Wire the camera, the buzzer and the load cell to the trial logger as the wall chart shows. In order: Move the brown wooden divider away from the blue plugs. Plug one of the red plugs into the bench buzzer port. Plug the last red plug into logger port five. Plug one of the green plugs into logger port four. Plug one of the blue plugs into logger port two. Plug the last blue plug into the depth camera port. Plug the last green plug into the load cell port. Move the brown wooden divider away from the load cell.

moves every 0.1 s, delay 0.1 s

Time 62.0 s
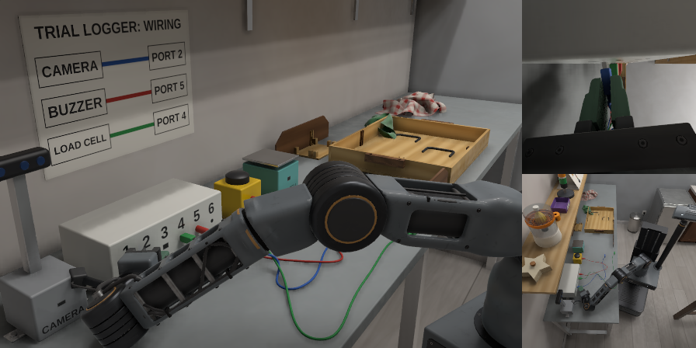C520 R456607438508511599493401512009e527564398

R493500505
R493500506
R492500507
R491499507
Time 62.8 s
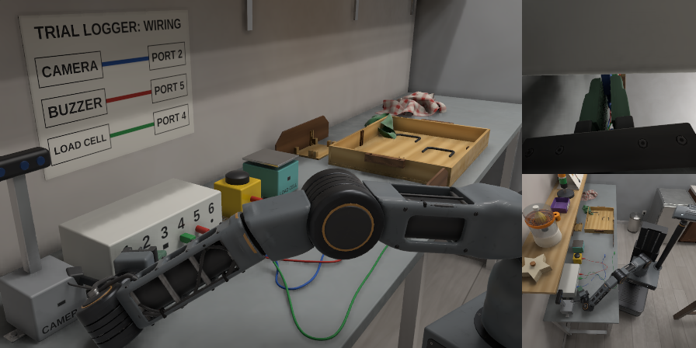C520 R454607439509511599492401512009e526567398

hold
R499500502
hold
R499500503500499501500
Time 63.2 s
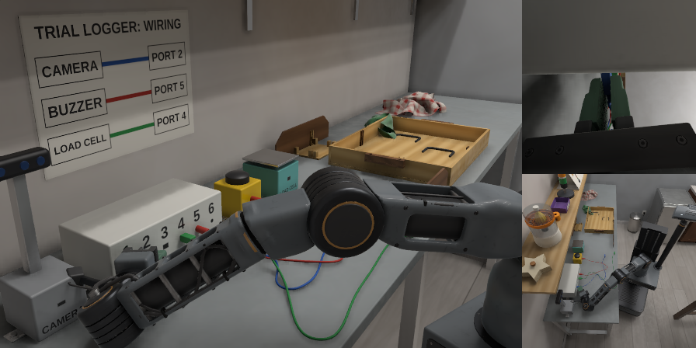C520 R454607439509511599492401512009e526566398

R498500504
R496500505
R494500506
R493500506
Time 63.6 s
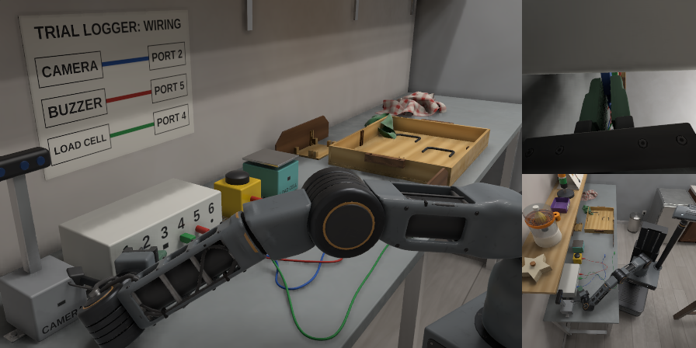C520 R454607439509511599493401511009e526566398

R493499507
hold
hold
R496500505
R499500503
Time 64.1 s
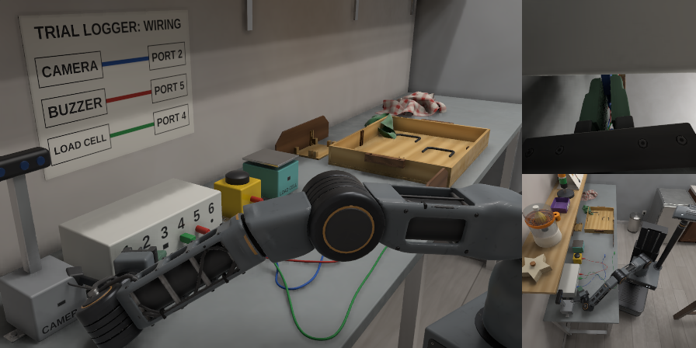C520 R454607439510511599492401512009e526568398

R502499501
R504499499
R505499499
R504499498
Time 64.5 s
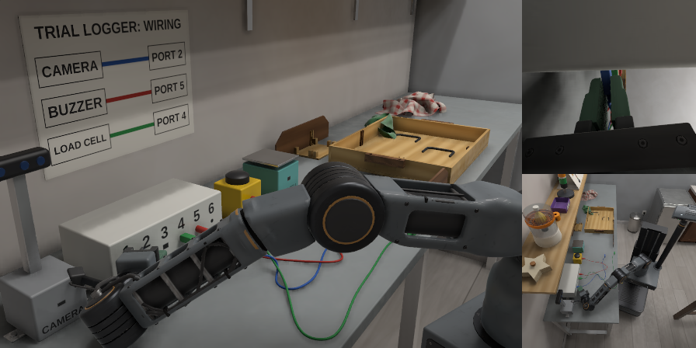C520 R454607439507511599493401511009e527564398

R504499498
hold
R501499500500500500500 B500500500
hold
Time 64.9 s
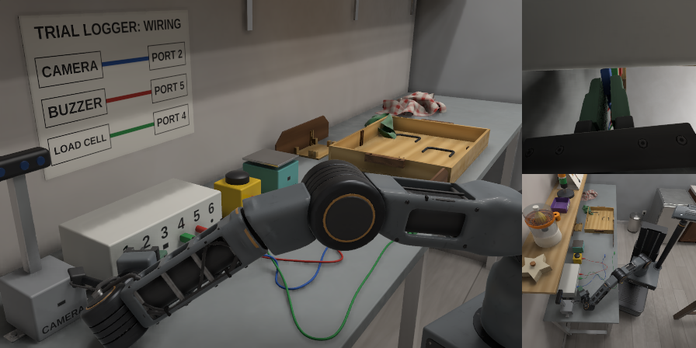C520 R454607439506511599493401511009e527564398

hold
hold
R500500500500500500500
hold
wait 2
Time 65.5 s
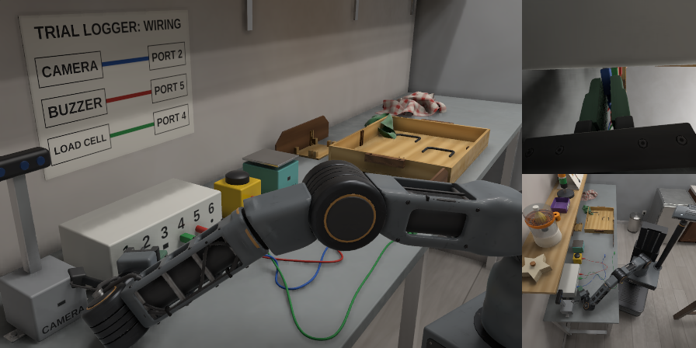C520 R455607439506511599493401511009e527564398

R500500500500500500519
hold
hold
hold
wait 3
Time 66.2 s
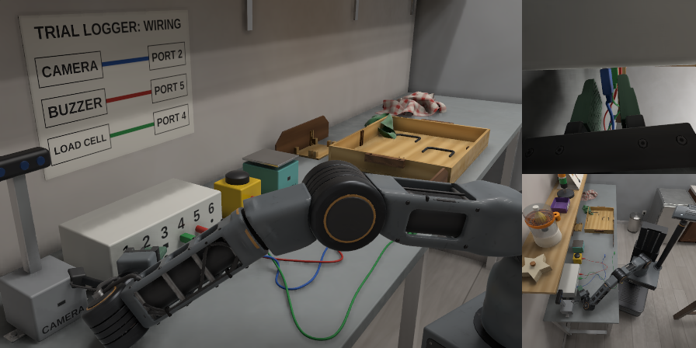C520 R454607439506511599493401511022e527564398

hold
R498499491500502500500
R497497481500503500500
R498490477500503499500
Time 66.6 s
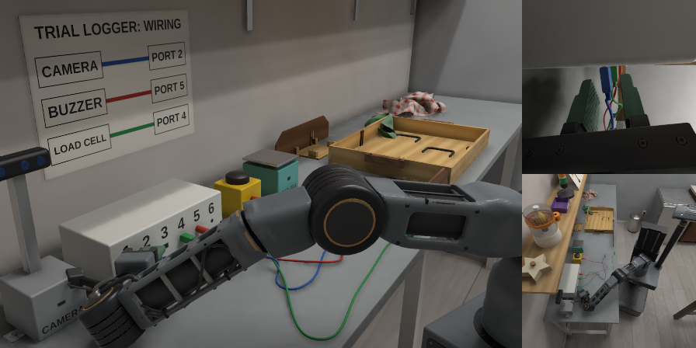C520 R454607436508511599493401512028e527565397

R504481483499502499500
R517476496495502500500
R532476509491503501500
R544485522487506504500
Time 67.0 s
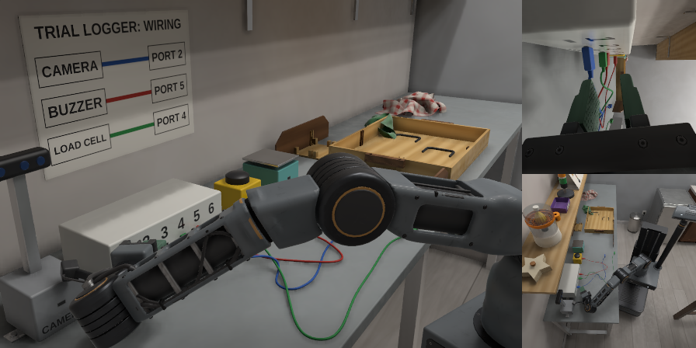C520 R456601431511514598492401515028e528560394

R549496528484509506500
R551502530483513509500
R553504530483515513500
R552506529484518515500
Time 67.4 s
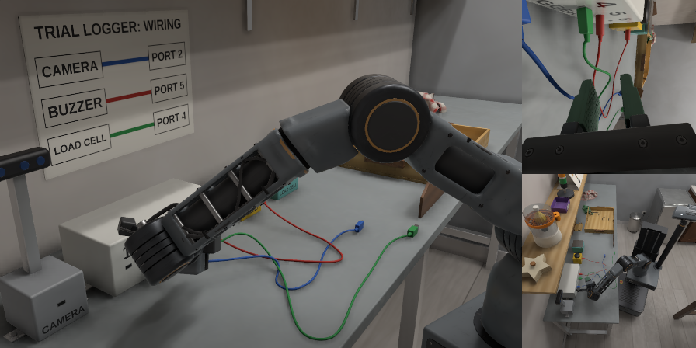C520 R479597443521538590507408538028e539535401

R551506528485520517500
R548506527487522518500
R546505526488524519500
R544504525489526519500
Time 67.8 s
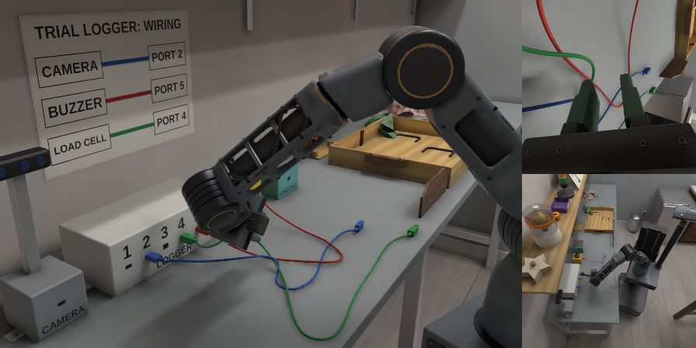C520 R500600455532562572541423548028e551521411

R543502524491527519500
R541501523492527519500
R539501522494528519500
R539501523495529519500
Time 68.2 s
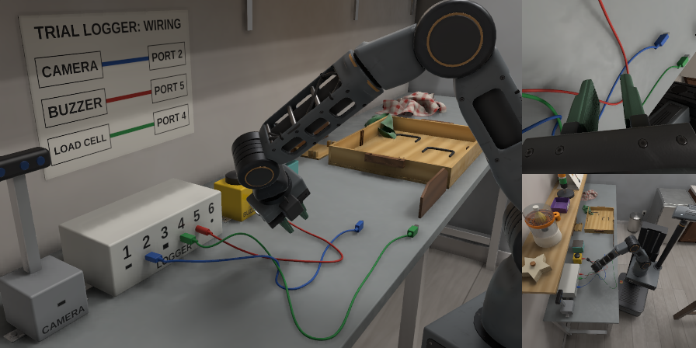C520 R518601465535580549577446533028e564513418

R538501523496530519500
R537502521497530518500
R537502520498531517500
R535502520499531517500
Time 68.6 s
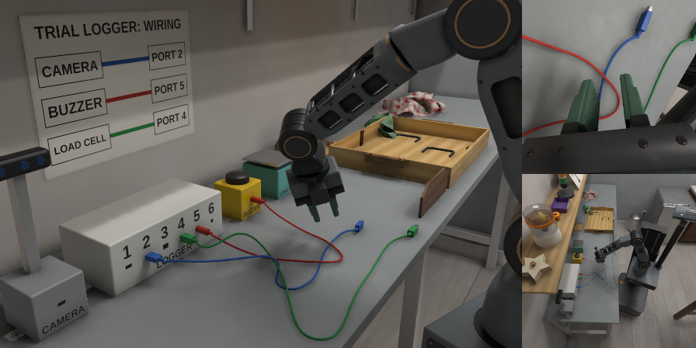C520 R534602475529591529596471496028e576508423

R534501520500531517500
R532502519501531516500
R529504518502528514500
R521512513501519509500
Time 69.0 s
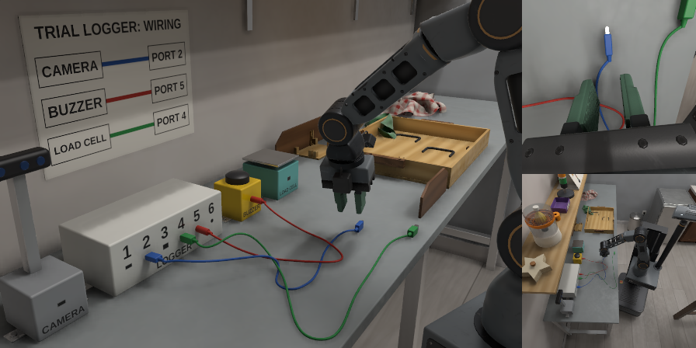C520 R547602482518596519590492458028e586505424

R512517507501510504500
R504513502
R501505500
hold
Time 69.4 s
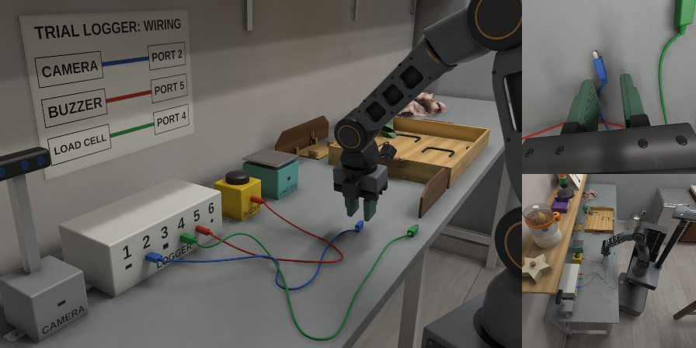C520 R553608486513598518581500441028e587505426

hold
R501503502503500498500
R503506503508499495500
R503509505513498492500
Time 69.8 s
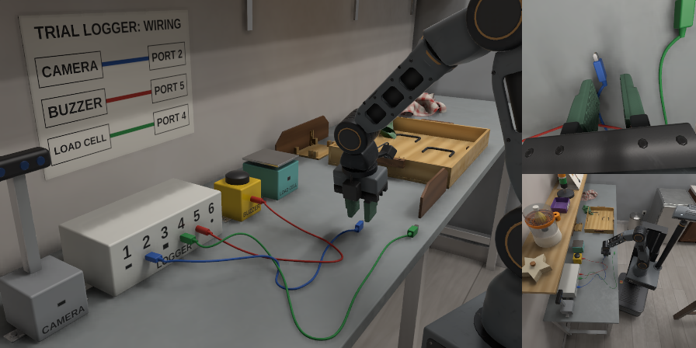C520 R554609487515597521581501441028e587505426

R501509506516497492500
R497509506515496495500
R495509504513496497500
R496510502508497499500
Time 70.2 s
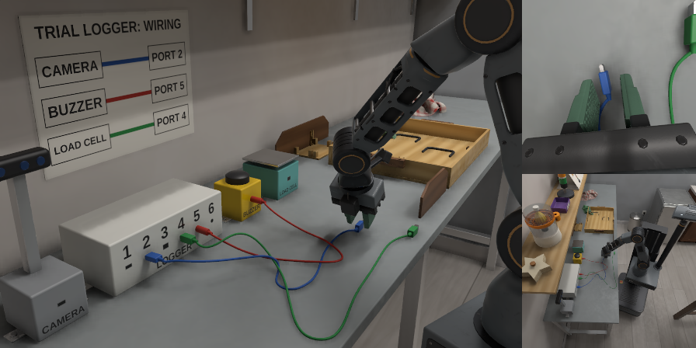C520 R553613489522588542584505446028e583507427

R498512500503499500472
R499508500
hold
hold
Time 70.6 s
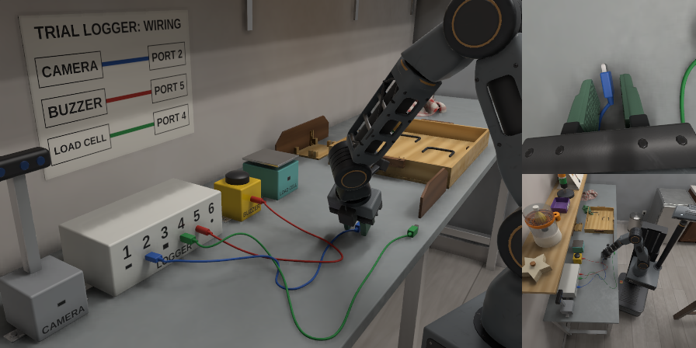C520 R552617489522586546585507447027e580508429

hold
hold
hold
hold
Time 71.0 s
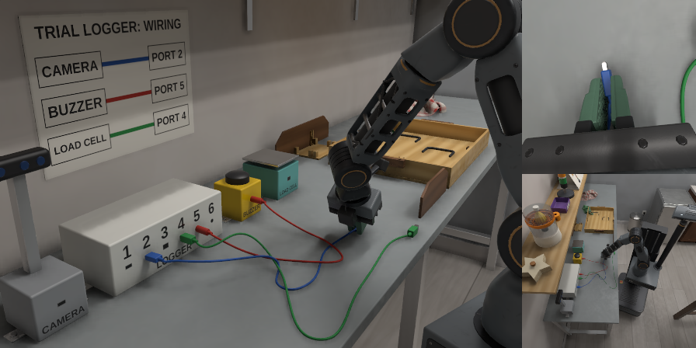C520 R552616489521586546585507447009e580508429

hold
R502488498
R505479492497500500500
R514484474489500500500
R519496455481499500500
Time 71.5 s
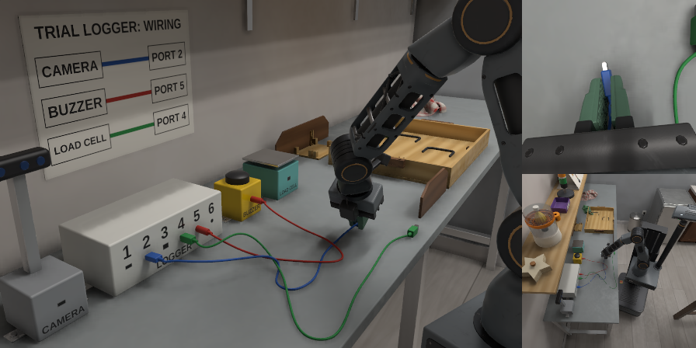C520 R553613489521586546585507447009e583506426

R507500444477495503500
R490499441476491507500
R474497443477487510500
R465495446479485513500
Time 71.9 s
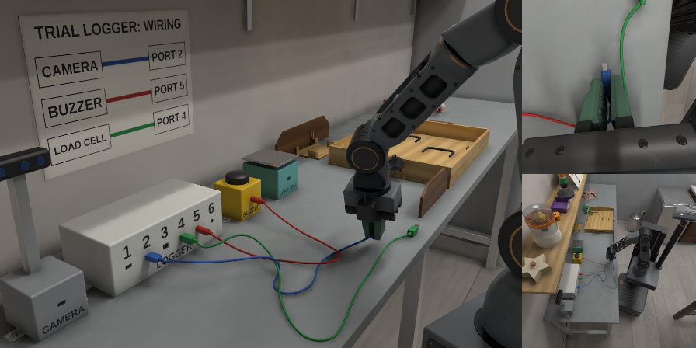C520 R557611470517596523587496451009e592503416

R462494448480484514500
R460494450480484516500
R456493453481484518500
R453491457482485519500
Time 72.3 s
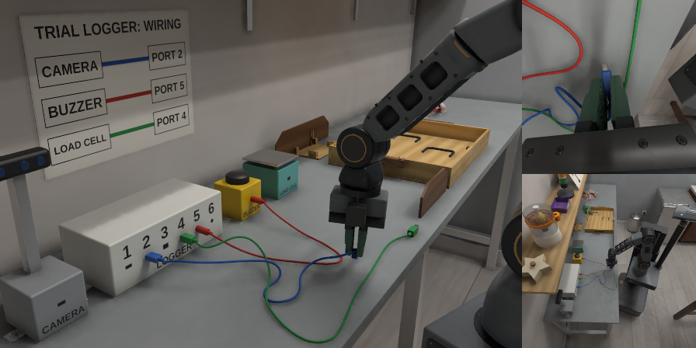C520 R541608444495599491597503475009e595502413

R450490460483485520500
R447490463484486521500
R445489465485488522500
R444487467486489523500
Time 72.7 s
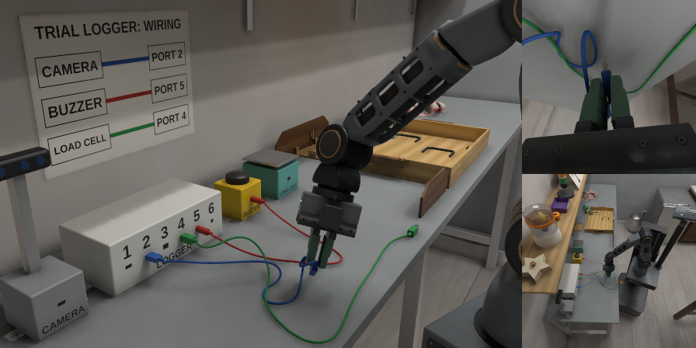C520 R520604427473590465596526493009e589503414

R444487467488490524500
R443489468490492525500
R443490469492494526500
R442490472494496526500
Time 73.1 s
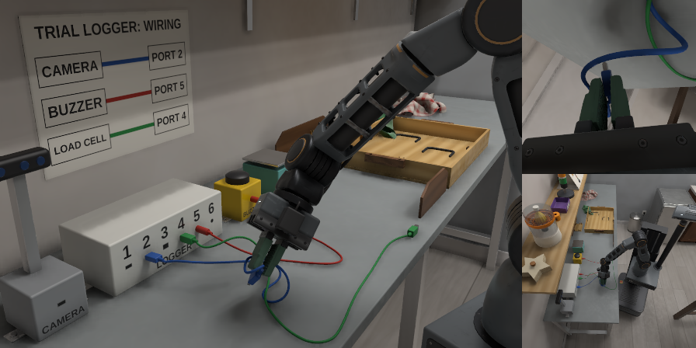C520 R499600415455572447585552499009e577506417

R441492476496499526500
R440495481497502526500
R438499487499505526500
R438502493501507525500
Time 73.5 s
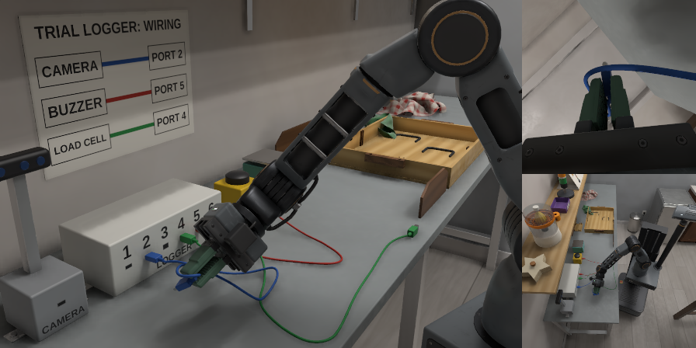C520 R472596402433544440557582497009e563513417

R438504495504510524500
R441506496505511523500
R450514498505510518500
R461522502503508512500
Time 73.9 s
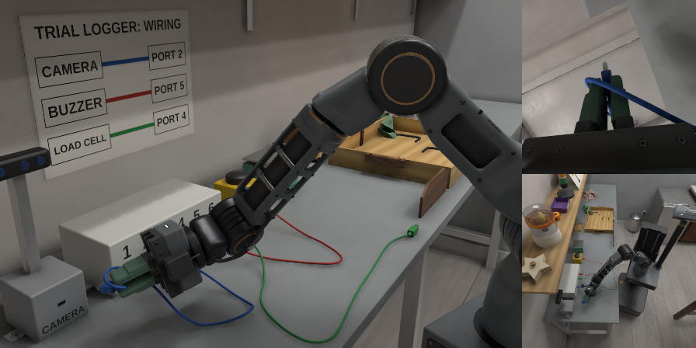C520 R446597400415519450525597496009e547526415

R474525505502505507500
R485524505
R493516504
hold
